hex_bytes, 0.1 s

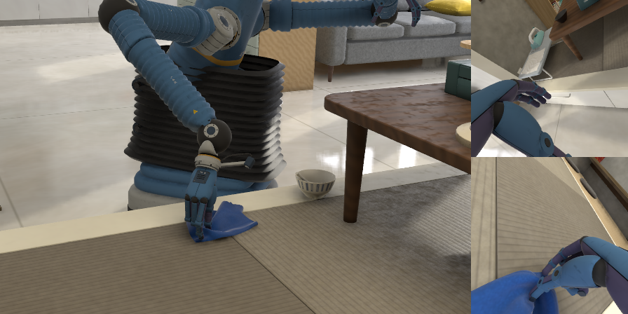R -59 727 1582, 0 100 1, -33 0 -94, 15, tips 16 19 145, 15 64 143, 6 34 78, -9 32 70. L 551 322 2448, 0 100 0, -94 0 33, 116, tips 15 27 139, 23 -111 142, 6 -111 142, -10 -112 137. Camera 749, 1 32 95, 100 -2 0

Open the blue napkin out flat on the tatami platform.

8098077AF800800800DAB8037EA802802821800800800800800800800800800800800800800000800800800800800800800800800800800800
